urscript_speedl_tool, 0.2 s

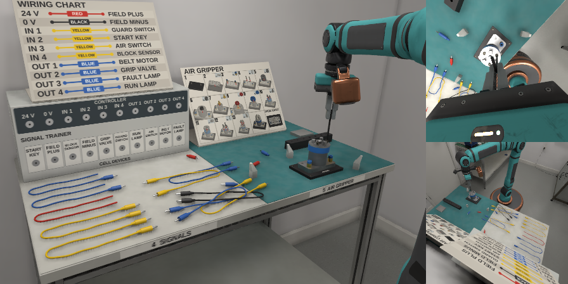R 363 302 1061, 0 100 0, 99 0 -15, 4. Base. Camera 485, 1 35 94, 100 -2 0

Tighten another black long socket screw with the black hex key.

speedl(in_tool([0.000, 0.000, 0.010, 0.00, 0.00, 0.00]), a=5)
rq_move(254)
set_base([0.000, 0.000, 0.00])
